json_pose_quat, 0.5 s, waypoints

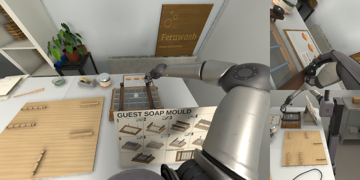R 595 -149 100, 0 0 -100, 97 26 0, 23, tips 13 21 105, 20 56 106, 5 56 106, -8 34 55. Base. Head -6 49. Camera 129 -9 562, 66 -6 -75, -10 -100 0
{"arm": {"position": [0.595, -0.149, 0.100], "rotation": [0.001, 0.610, 0.793, 0.000], "gripper": 0.023, "thumb": [0.013, 0.021, 0.105], "index": [0.020, 0.056, 0.106], "middle": [0.005, 0.056, 0.106], "ring": [-0.008, 0.034, 0.055]}, "base": [0.000, 0.000, 0.000], "head": [-0.098, 0.850]}

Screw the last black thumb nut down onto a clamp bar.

{"arm": {"position": [0.594, -0.150, 0.099], "rotation": [-0.001, 0.756, 0.655, 0.001], "gripper": 0.004, "thumb": [0.015, 0.045, 0.096], "index": [0.018, 0.041, 0.101], "middle": [0.004, 0.044, 0.100], "ring": [-0.008, 0.034, 0.052]}}
